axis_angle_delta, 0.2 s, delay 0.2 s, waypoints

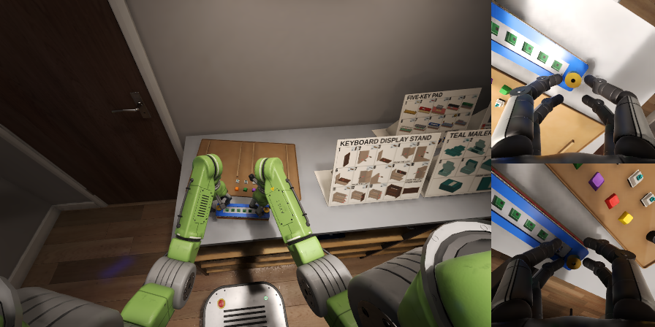R 432 -113 54, 0 0 -100, 56 -83 0, 31, tips 18 -24 146, 18 24 147, -18 23 146, -18 -23 146. L 461 76 55, 0 0 -100, -39 92 0, 32, tips 19 24 146, 18 -24 146, -18 -23 146, -18 23 146. Base. Head -6 52. Camera 107 -7 771, 61 -6 -79, -10 -100 0

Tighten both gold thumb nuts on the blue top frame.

right position: 0.0 0.0 0.0; rotation: 0.10 -0.20 0.98 1.9; gripper: 2.5; thumb: 0.0 0.4 0.0; index: 0.0 -0.4 0.0; middle: 0.0 -0.3 0.0; ring: 0.0 0.3 0.0
left position: 0.0 0.0 0.0; rotation: 0.00 0.01 -1.00 0.1; gripper: 2.7; thumb: 0.0 -0.5 0.0; index: 0.0 0.3 0.0; middle: 0.0 0.3 0.0; ring: 0.0 -0.3 0.0
base: 0.0 0.0 -0.1
head: -0.1 0.0
